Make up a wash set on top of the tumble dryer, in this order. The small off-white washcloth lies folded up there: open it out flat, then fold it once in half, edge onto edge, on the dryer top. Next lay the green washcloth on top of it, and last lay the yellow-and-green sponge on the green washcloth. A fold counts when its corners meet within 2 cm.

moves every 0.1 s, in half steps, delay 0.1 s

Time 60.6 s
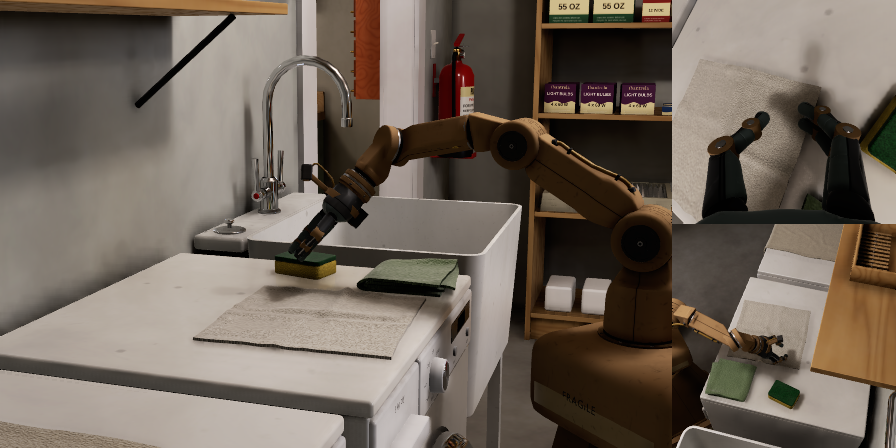C512 R484589611434571478491522597029t500478622i510521623m490521623e567544597

R519482401498512482500
R519482401498514482500
R518482399496514484500
R517482401496512484500
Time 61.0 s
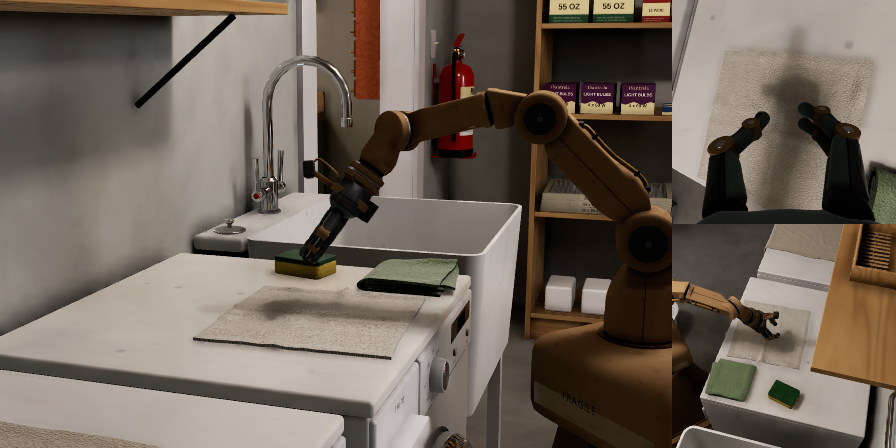C512 R489584587442580484505523597029t500478622i510521623m490521623e572533584

R517484401496512483500
R517484401496514483500
R517482401496514483500
R517484403496514483500
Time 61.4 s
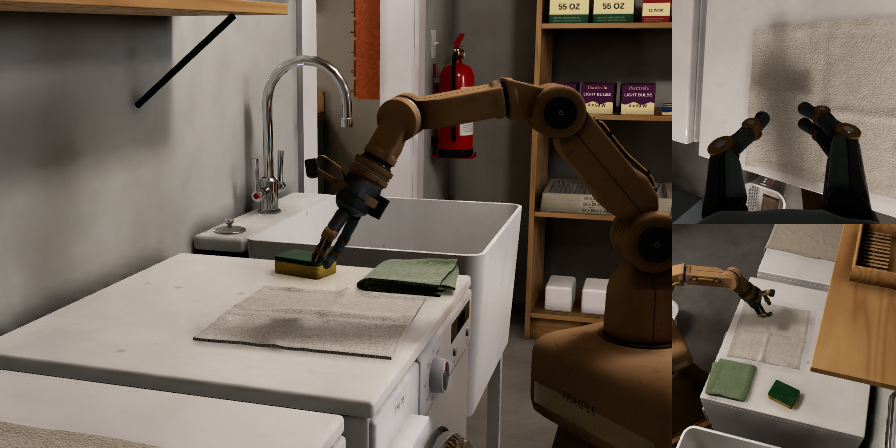C512 R493580565450586488518523596029t500478622i510521623m490521623e574530574

R517484403496514484500
R514488424497510486500
R506494466
hold
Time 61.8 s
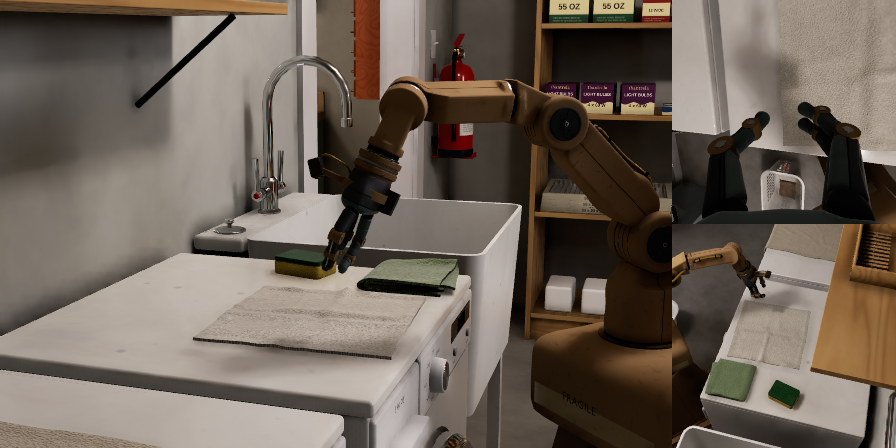C512 R497577547459591491529522593029t500478622i510521623m490521623e572533565

hold
hold
hold
hold
R499502502
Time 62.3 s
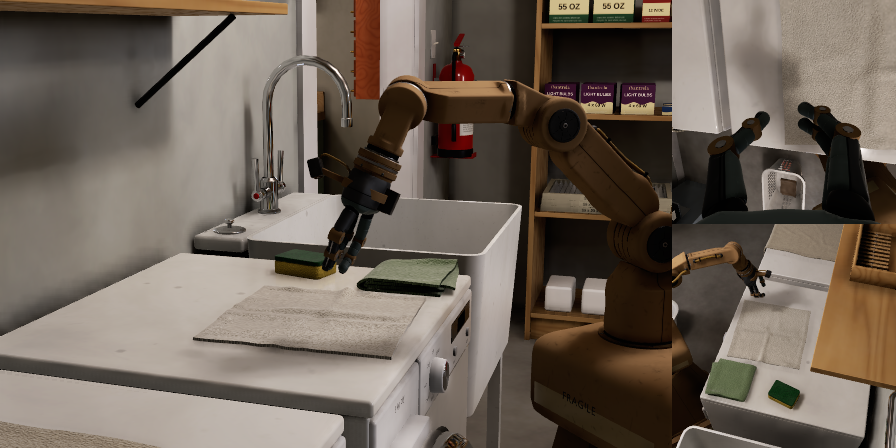C512 R497577547459591491529523593029t500478622i510521623m490521623e571533564

hold
R499500502
hold
hold
R499532496514500497500
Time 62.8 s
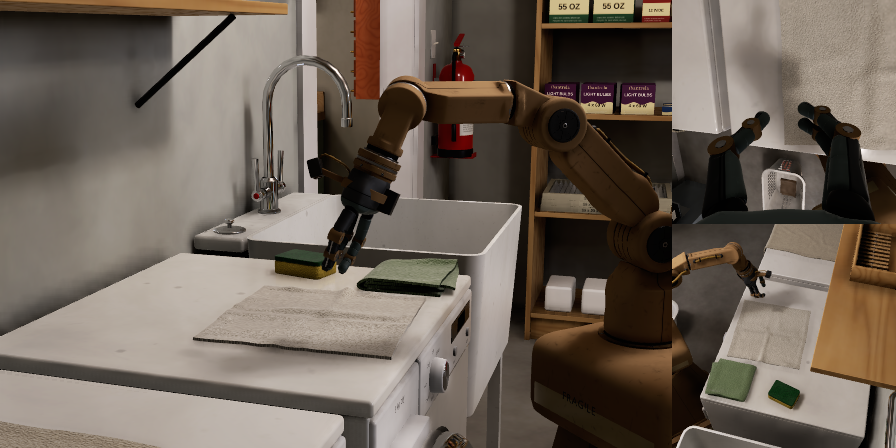C512 R497577547459591490529523593029t500478622i510521623m490521623e571533564

R502562491529500493500
R501572489534500489500
R501570489533502490500
R502566491527502493500
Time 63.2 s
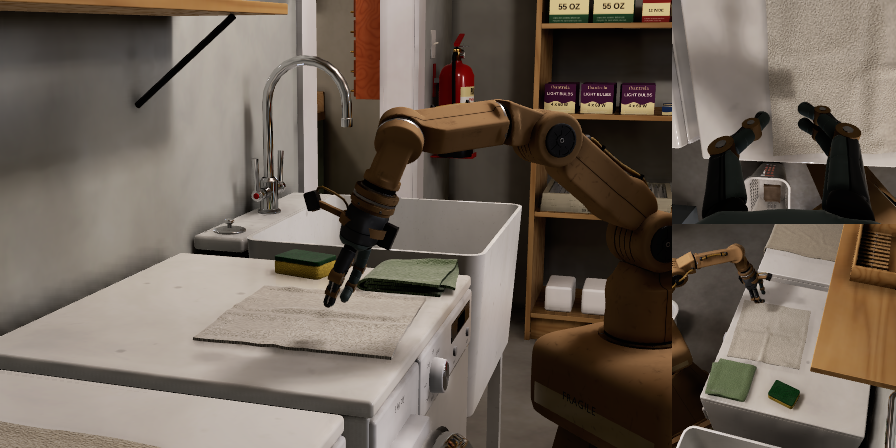C512 R497588546463593507529505595029t500478622i510521623m490521623e568538559

R501560496521500495500
R500548498511500495500
R500534500
R500518502500500500500
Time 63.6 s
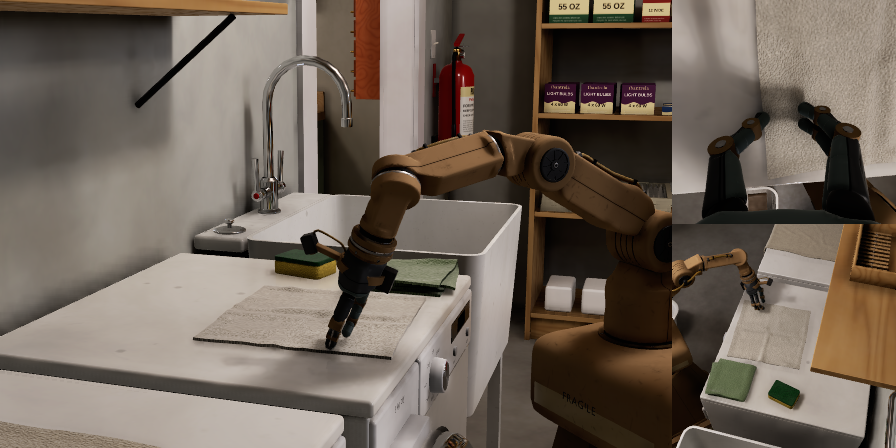C512 R497602545468592522530488595029t500478622i510521623m490521623e564545554

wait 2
Rm500499500
Rt500503500i500498500m500497500
R499504504t500505500i500496500m500495500
R499504506m500495500
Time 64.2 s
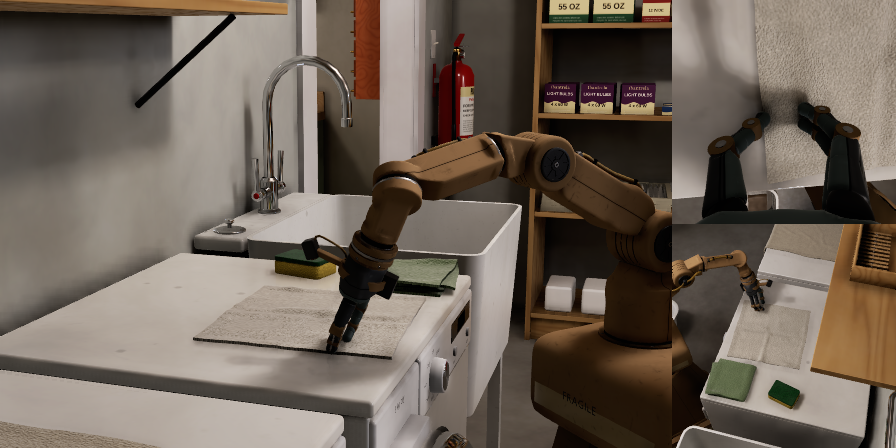C512 R498603545468592522530488595027t500479622i510520623m490520623e564545554

R500502508t500505500i500496500m500495500
R500502508t500504500i500496500m500495500
R500504508t500504500i500496500m500495500
R500502508t500504500i500496500m500495500
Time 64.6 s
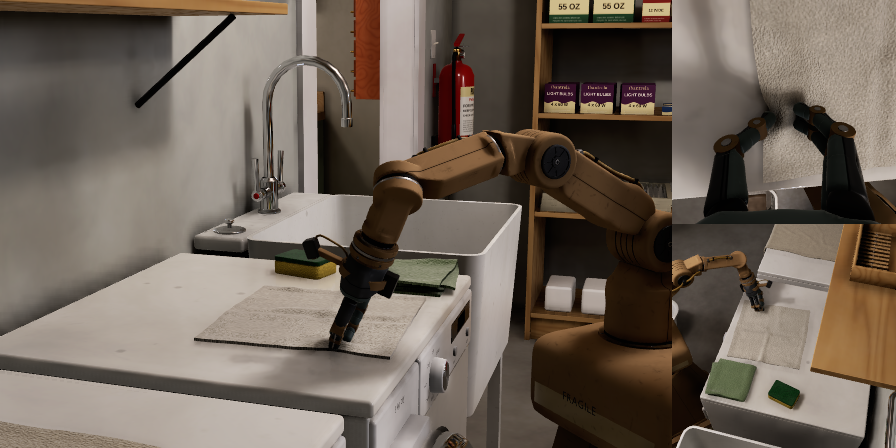C512 R498603546468592522530488595017t500484622i510516623m490516623e565544554

R500502508t500504500i500496500m500496500
R500502508t500504500i500496500m500496500
R500502508t500504500i500496500m500496500
R500504508t500504500i500496500
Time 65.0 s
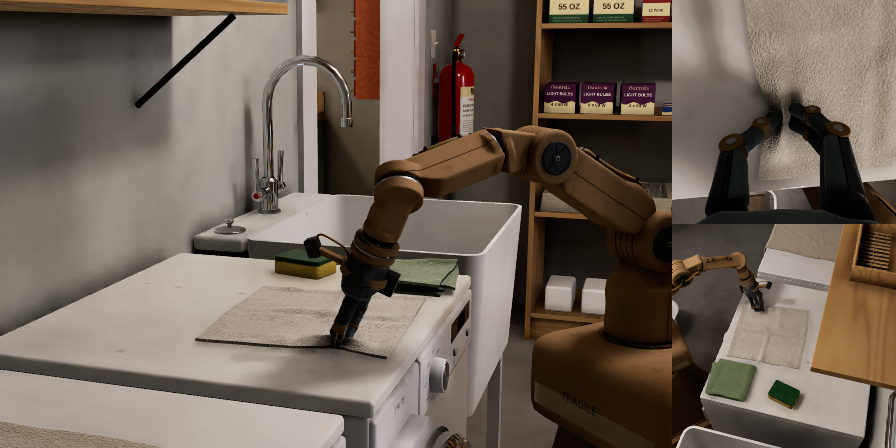C512 R498603547468592522530488595008t500489622i510512623m490511622e565543555

Rt500504500i500495500m500497501
Rt500505500i500495500m500497501
Rt500505500i500495500
R499502502t500502500i500495500m500496501
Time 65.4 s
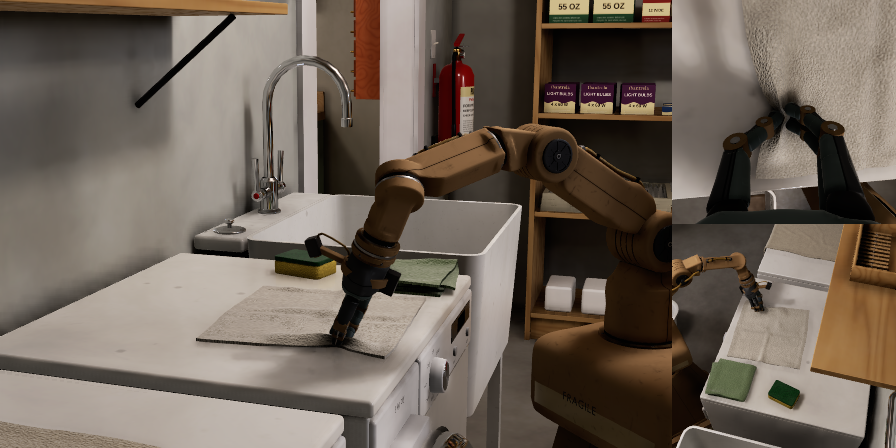C512 R499603548468592522530488595002t500492623i510507623m490508623e566543555

R499490502t500501499i500494499m500501500
R499478502i500493499
R499470502t500505498i500497499m500497499
R499470502t500509496i500495497m500494498
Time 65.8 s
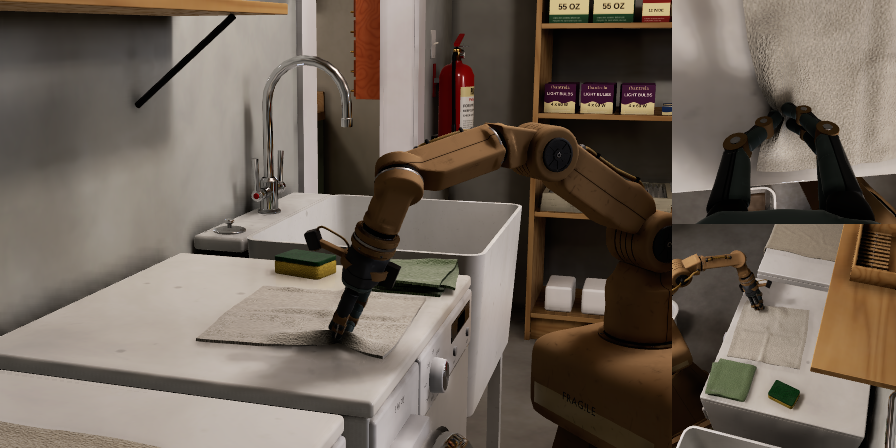C512 R499600548468592522530488595002t500490623i510504624m490508623e566542556

R499480502t500513495i500493496m500491497
Ri500492496m500491497
Rt500512495
hold
R499496504496500499500
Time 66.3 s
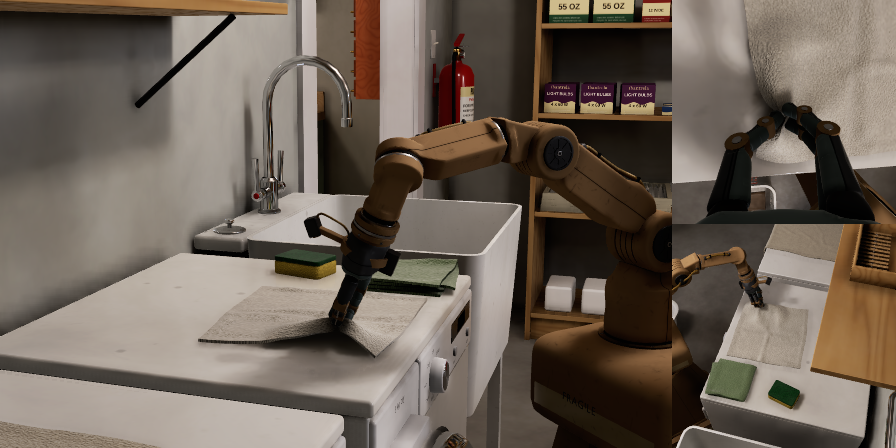C512 R499596548468592522530488595000t500492623i510505624m490506624e566542556

R503474520473498492500
R508452539452494487500
R510446551447494486500
R513450554452494489500
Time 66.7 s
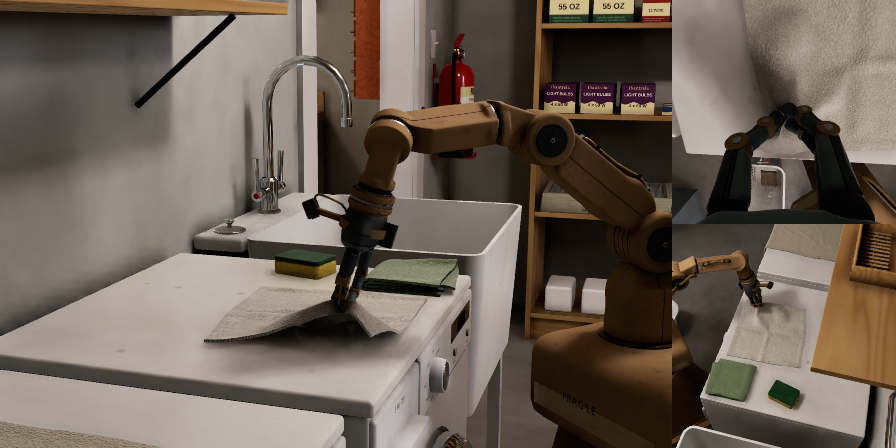C512 R500589553474596498528509596000t500492623i510505624m490506624e567538563

R515462560461494493500
R519474567468494494500
R520486573468494496500
R520498573468496497500
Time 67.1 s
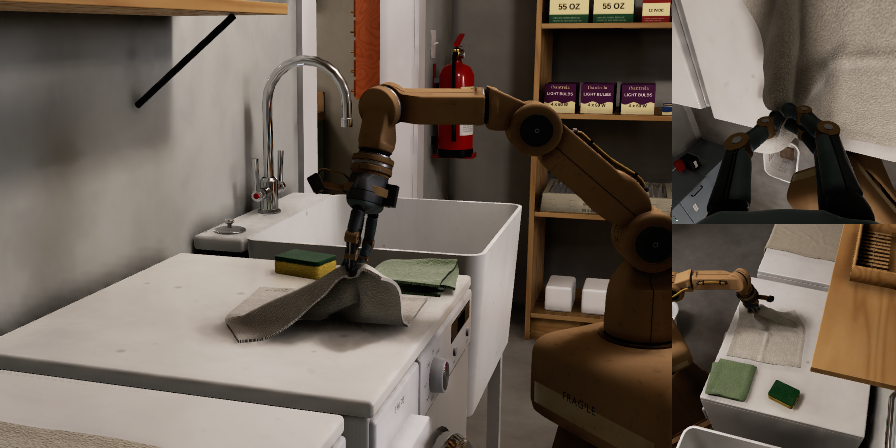C512 R504581566480593469525536590000t500492623i510504623m490506623e567536576

R520508573473498498500
R520516571475498500500
R519526567481498498500
R517534562489498499500
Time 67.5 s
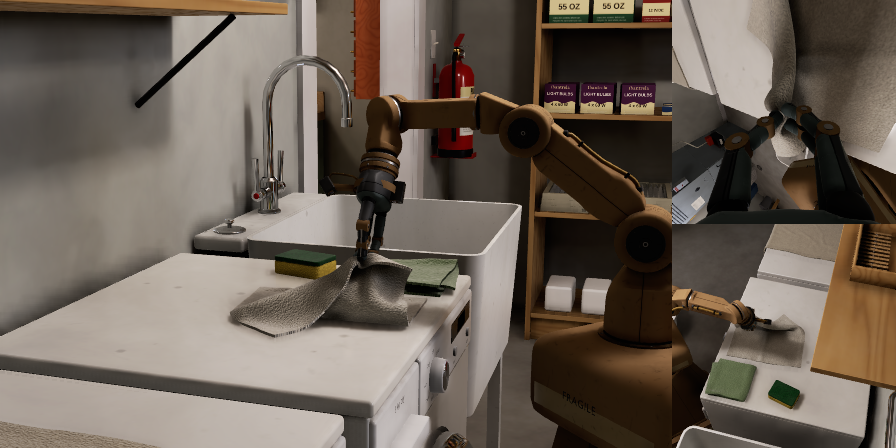C512 R508583582481584449523554581000t500492623i510504623m490506623e568539589

R514538550493498498500
R512538540
R508538533500500498500
R506536525
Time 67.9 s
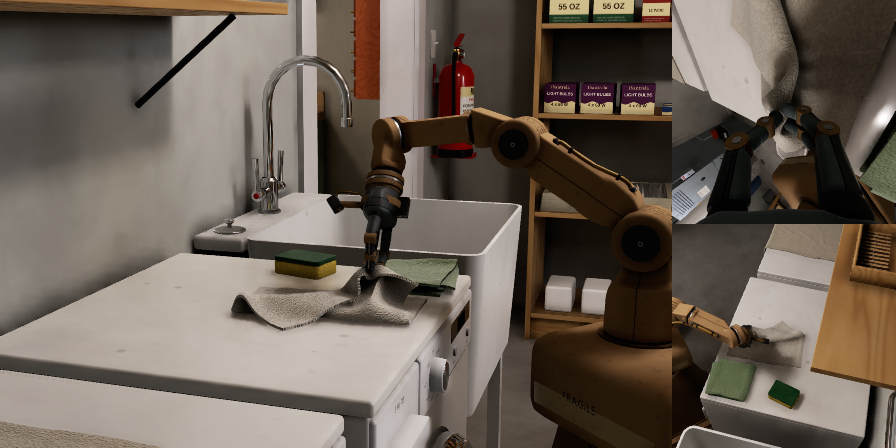C512 R511590592482582445523558578000t500492623i510504623m490506623e568544597

R506536523501500498500
R507534521
R503522514
hold
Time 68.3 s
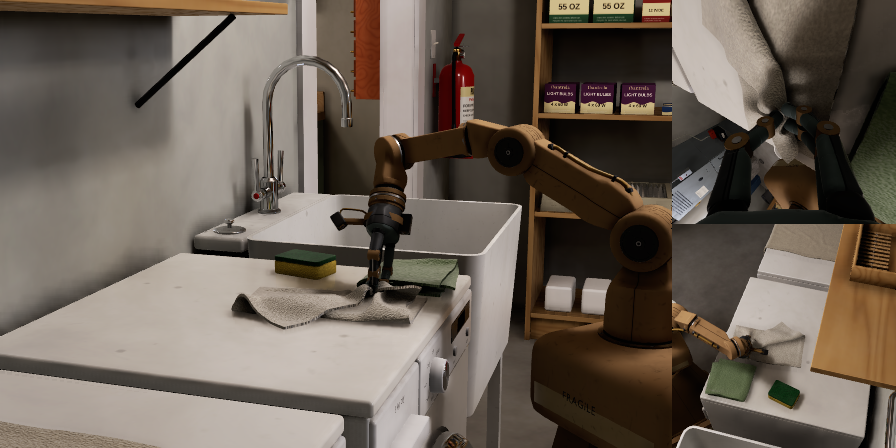C512 R513599598483582445524558578000t500492623i510504623m490506623e567547600

hold
R500500498
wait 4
R500500498
hold
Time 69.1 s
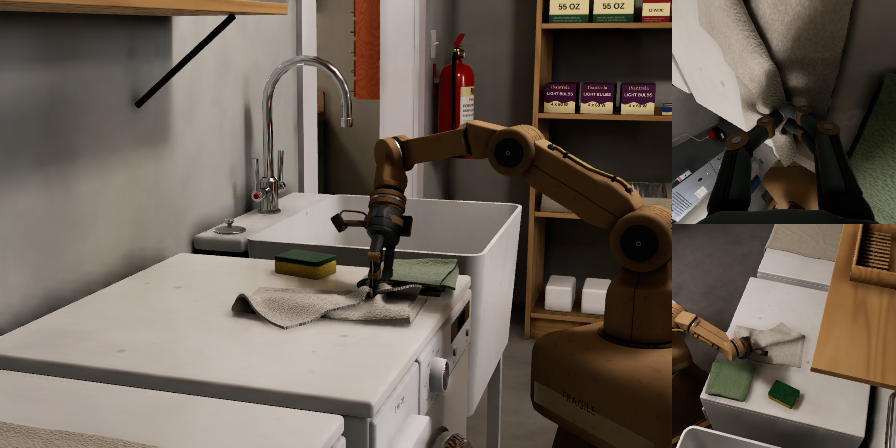C512 R513599598483582445524557578000t500492623i510504623m490506623e567547600

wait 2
Rt500510495i500494497m500495497
Rt500501497i500503499m500503499
Rt500490499i500513500m500512500
Rt500487499i500516500m500514500
Rt500486500i500515500m500513500
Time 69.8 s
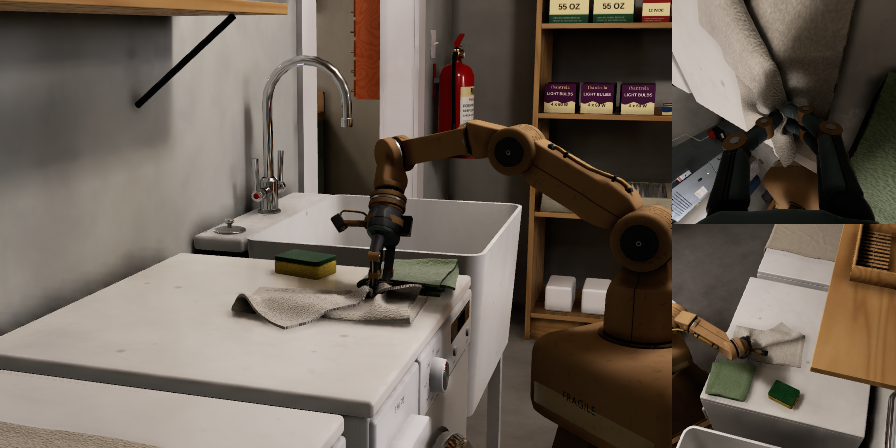C512 R513599598483582445524557578003t500491622i510507623m490509623e567547600

Rt500492500i500509500
Rt500497500i500504500m500503500
hold
R500498502
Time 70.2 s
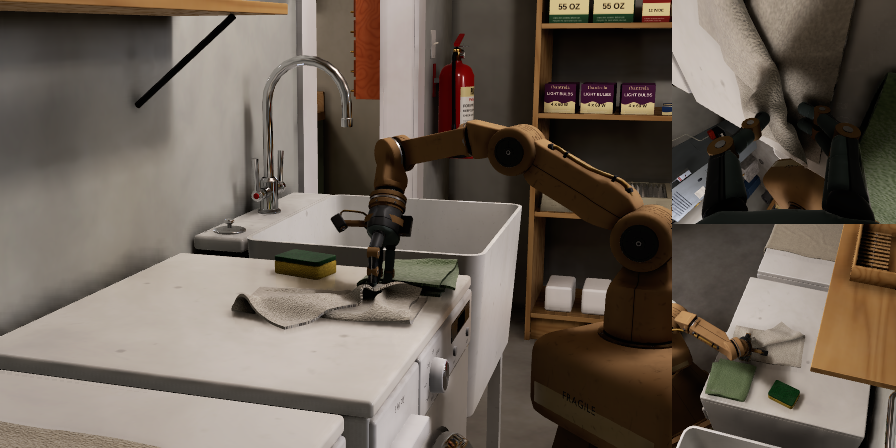C512 R513599598483582445524557578028t500478622i510520623m490521623e567547600

R501496504
R502492510
R504486516
R504478517
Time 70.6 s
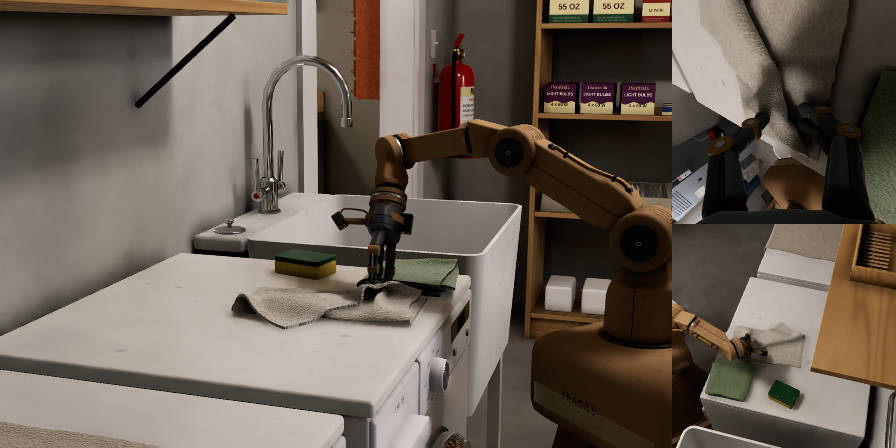C512 R514598599483582445524557578029t500478622i510521623m490521623e567547601

R504470516500500502500
R498464509506496507500
R489458499514490513500
R478462485525480519500
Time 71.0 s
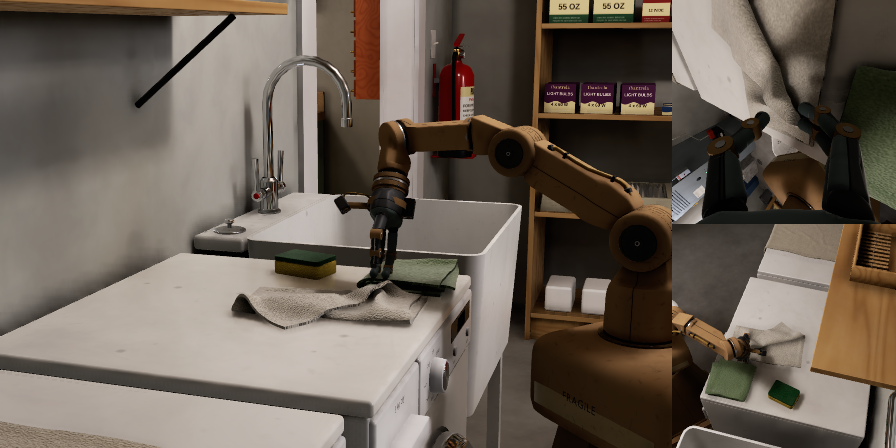C512 R514593602482582446523557579029t500478622i510521623m490521623e568547602

R467472475540466521500
R459478469549458523500
R456482465551456524500
R456482463549458525500
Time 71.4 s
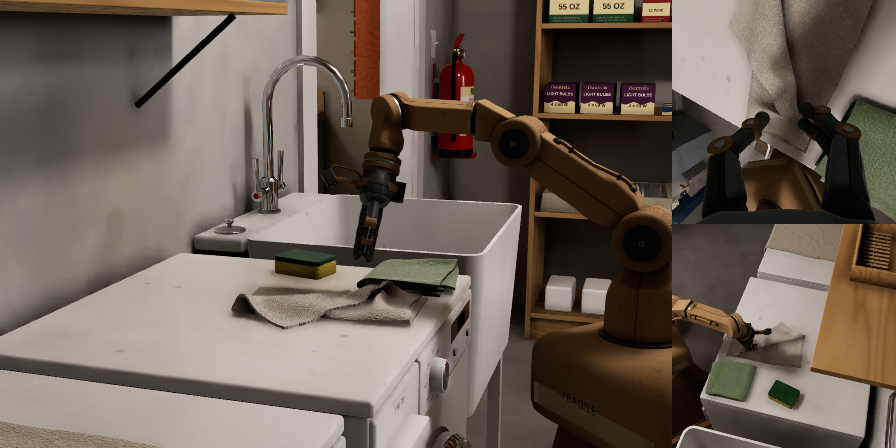C512 R508585598478592466494533594029t500478622i510521623m490521623e567543594

R456482463549458525500
R456482463551456524500
R456484463551456524500
R466488471538468520500
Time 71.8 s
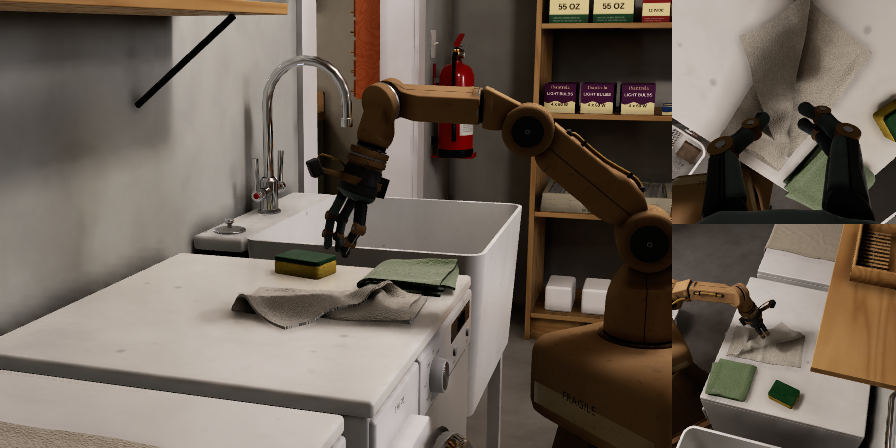C512 R498581590467594494460492591029t500478622i510521623m490521623e568537582

R483492488517484510500
hold
hold
hold
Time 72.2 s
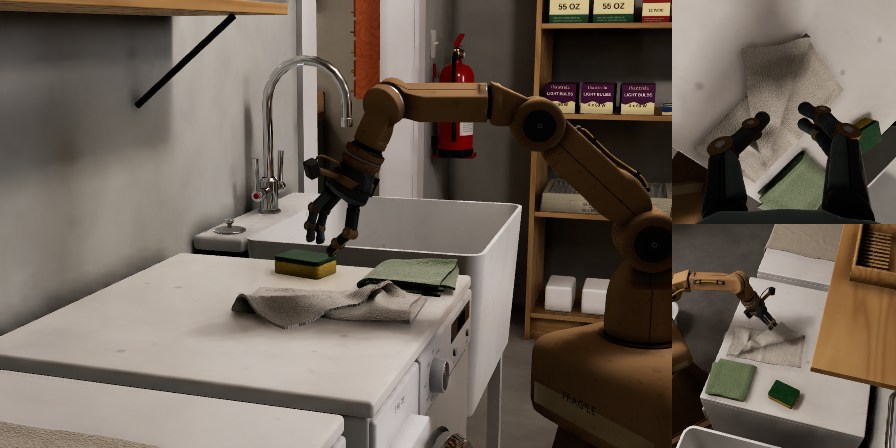C512 R493579587459591505448472580029t500478622i510521623m490521623e569535578

hold
hold
R500502502
hold
hold
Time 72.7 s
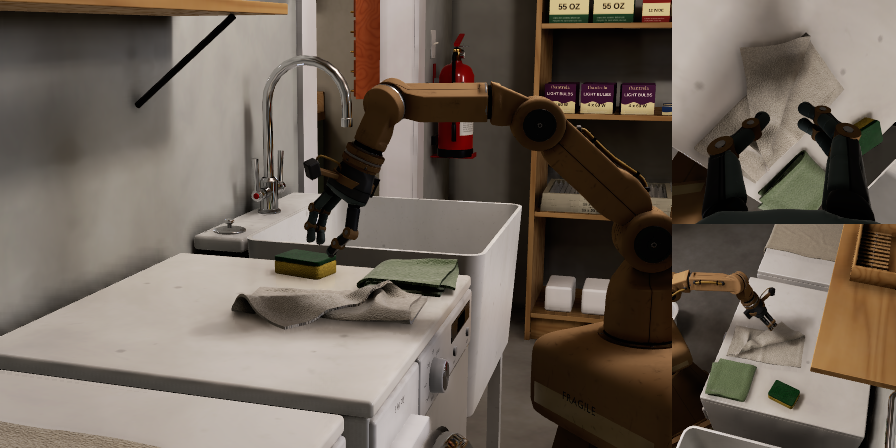C512 R494579587459591505448472581029t500478622i510521623m490521623e569535578

hold
R485522489495494503500
R471542474487488505500
R466548469485484506500
R466548469485484508500
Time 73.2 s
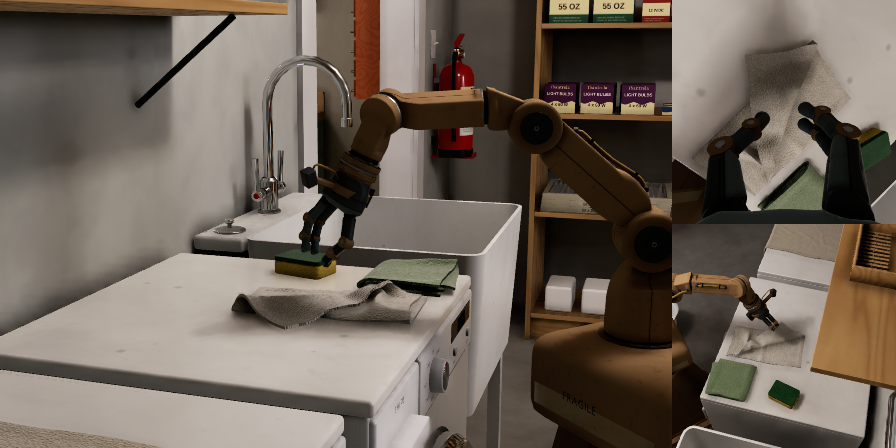C512 R491584584457590499445475580029t500478622i510521623m490521623e568536578

R466548471483484508500
R466548471485484508500
R472544478489486507500
R482540484491490504500
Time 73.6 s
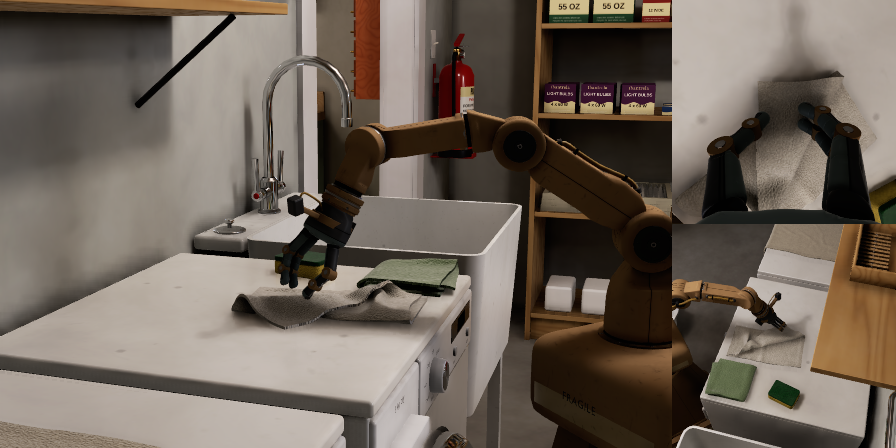C512 R483595577454587484437480575029t500478622i510521623m490521623e562543579

R490534492
R496528499
R500516500
R500506500
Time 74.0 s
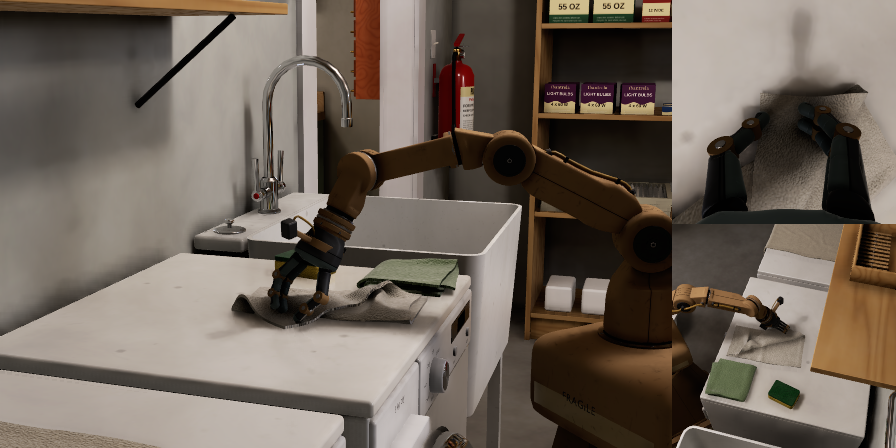C512 R481602575453585478434482573029t500478622i510521623m490521623e560547580

R498504500500500500500
hold
Rt500502500i500498500m500498500
R497504503t500504500i500495500m500496500
R495504505
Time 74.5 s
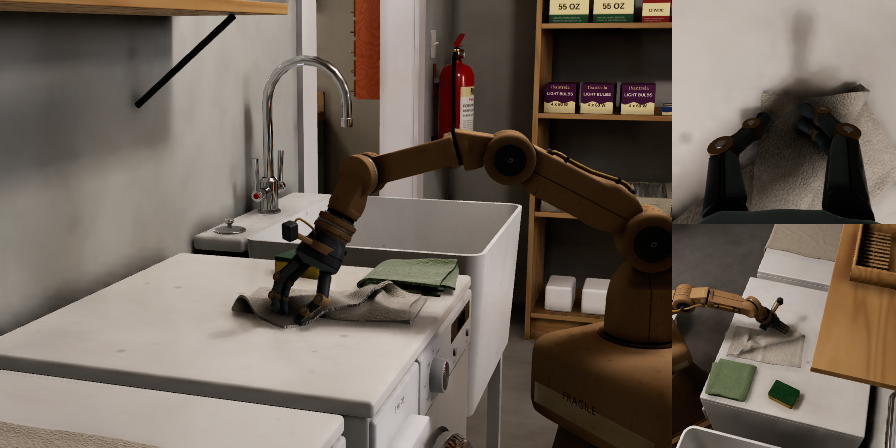C512 R481602575453585478434482573027t500479622i510521623m490521623e560547580

R493504506t500504500i500495500m500496500
R493504506t500503501i500495500m500495500
R496502507t500503501i500495500
R496502507t500503501i500495500m500496500
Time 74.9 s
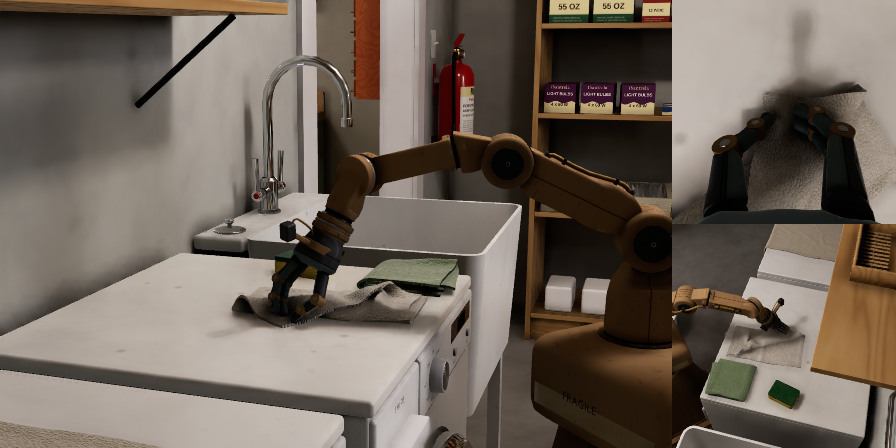C512 R480603575453585478434482573018t500484621i510516623m490517623e559549580

R493504506t500504500i500495500m500496500
R493504506t500505500i500495500m500496500
R493502506t500505500i500495500m500496501
R493502506t500505500i500495500m500497501
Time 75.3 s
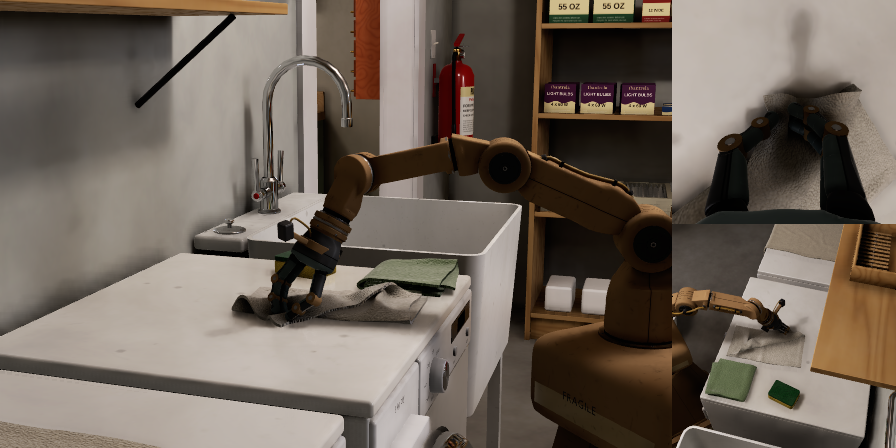C512 R479603576453585478434482573009t500488622i510510623m490512622e558550581

R497504505t500506500i500495500m500496501
R499504502t500507499i500495500m500495500
Rt500506500i500495500m500495500
R498502500t500507499i500494499m500498499
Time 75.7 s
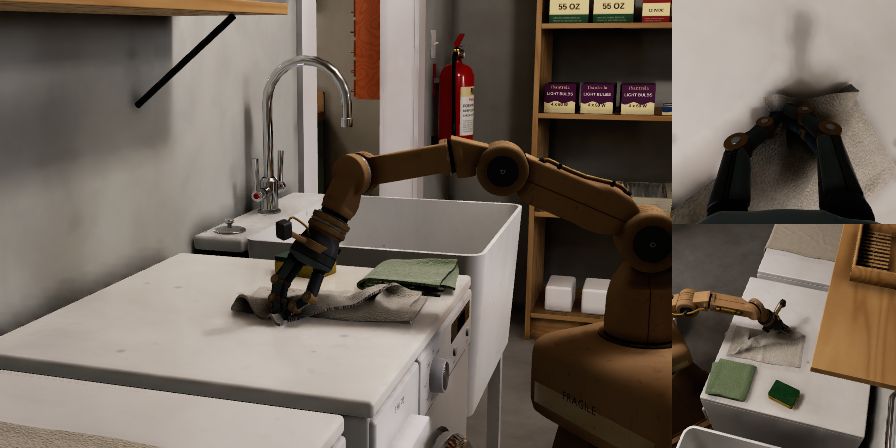C512 R478602577452585478434482573000t500492623i510505623m490509624e558551581

R498492500500500500500t500504498i500497499
R498478500500500502500t500507497i500496498m500494498
R500470500t500510495i500494497m500490497
R502470500499500504500t500512494i500493497m500489496
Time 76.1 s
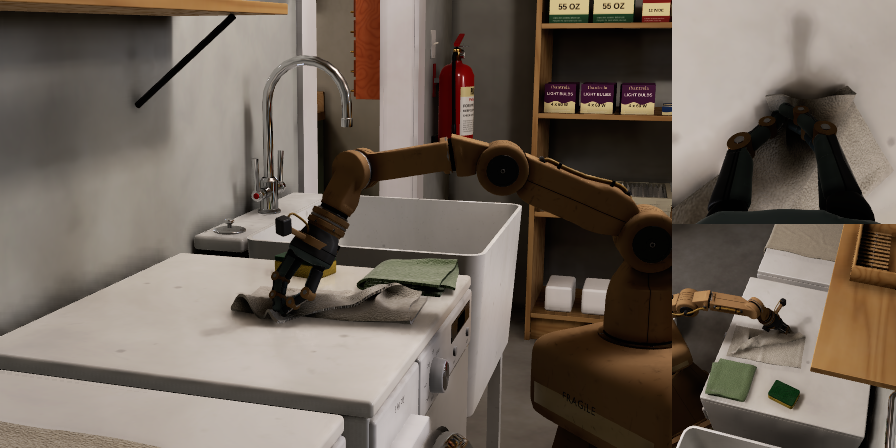C512 R478600577452585478434481573000t500494623i510501623m490509624e558551581

R500480500
hold
hold
hold
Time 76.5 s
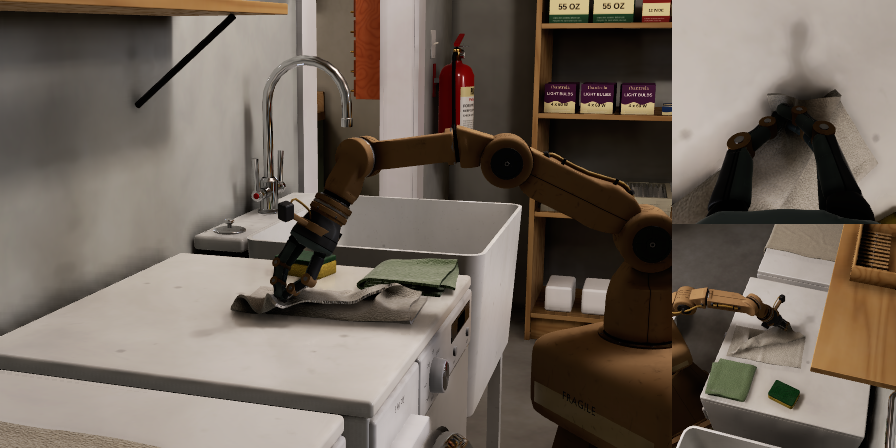C512 R478596577450584478434480573000t500494623i510499622m490508624e559548581

hold
R496480517511520503500
R492462535518540508500
R491462548495540512500
R488474559467530516500
